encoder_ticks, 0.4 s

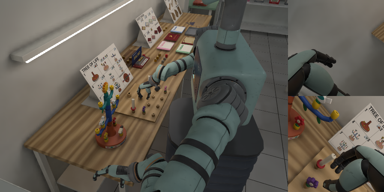R joints -16 54 -23 130 29 -78 84, 289 -324 145, 0 0 -100, 97 -25 0, 26, tips 13 20 105, 18 59 106, 3 58 105. L joints 49 74 -106 135 -3 -88 145, 348 262 206, 42 0 -91, -91 0 -42, 81, tips 13 10 103, 18 -89 104, 3 -90 105. Torso joints 444. Base. Camera 178 705 925, 9 -80 -60, -99 -11 0
1863,2664,1791,3526,2376,1163,3000,26,13,20,105,18,59,106,3,58,105,2609,2888,847,3579,2017,1041,3697,81,13,10,103,18,-89,104,3,-90,105,444,0,0,2048

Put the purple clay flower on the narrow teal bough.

1866,2637,1763,3471,2323,1214,2984,26,13,19,105,18,59,106,3,58,105,2609,2888,847,3579,2017,1041,3697,81,13,10,103,18,-89,104,3,-90,105,444,0,0,2048
